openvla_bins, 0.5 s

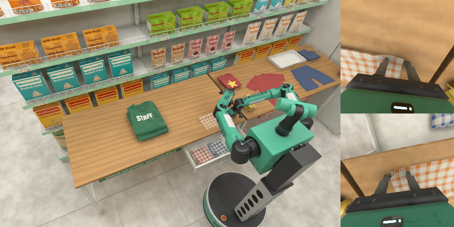R 554 41 1989, -12 59 80, -90 28 -34, 50. L 509 -37 2050, -5 70 72, 90 -28 34, 50. Base. Camera 2359, 4 -63 -77

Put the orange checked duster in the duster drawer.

127 130 131 128 128 128 117 127 130 131 128 128 129 116 128 128 128
